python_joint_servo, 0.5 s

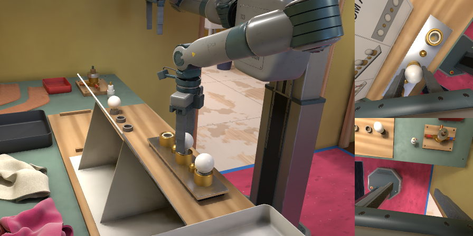R joints 62 87 -29 133 -67 115 -130, 335 -457 303, 0 0 -100, 0 -100 0, 128. L joints 108 49 -123 125 89 -68 -155, 491 258 91, 0 0 -100, -74 -67 0, 50. Torso joints 707. Base. Camera 894 1105 567, -37 -84 -39, -92 39 4
right.servo_j([1.078, 1.525, -0.498, 2.317, -1.169, 2.000, -2.274])
right.gripper.move(0.128)
left.servo_j([1.888, 0.857, -2.146, 2.175, 1.552, -1.181, -2.710])
left.gripper.move(0.050)
torso.move(0.707)
base.move(0.000, 0.000, 0.000)

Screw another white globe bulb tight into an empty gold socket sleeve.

left.servo_j([1.884, 0.856, -2.144, 2.175, 1.551, -1.182, -2.604])
left.gripper.move(0.061)
